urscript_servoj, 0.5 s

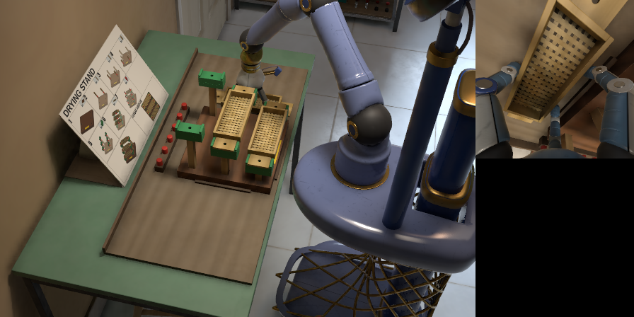R joints 42 45 14 100 -15 37 -117, 470 -249 31, 0 1 -100, -12 99 1, 100, tips 0 -65 147, 48 28 146, -45 27 146. Torso joints 528. Base. Camera -33 1188 1420, 24 -63 -74, -93 -36 0
servoj([0.7279, 0.7879, 0.2366, 1.7470, -0.2693, 0.6381, -2.0344])
rq_move(76)
set_thumb([0.000, -0.065, 0.147])
set_index([0.048, 0.028, 0.146])
set_middle([-0.045, 0.027, 0.146])
set_torso([0.528])
set_base([0.000, 0.000, 0.0000])

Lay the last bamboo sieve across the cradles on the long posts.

servoj([0.7364, 0.7462, 0.2483, 1.7511, -0.2571, 0.6755, -2.0341])
rq_move(128)
set_thumb([0.000, -0.041, 0.146])
set_index([0.031, 0.013, 0.145])
set_middle([-0.028, 0.012, 0.144])
set_base([0.000, 0.000, 0.0001])
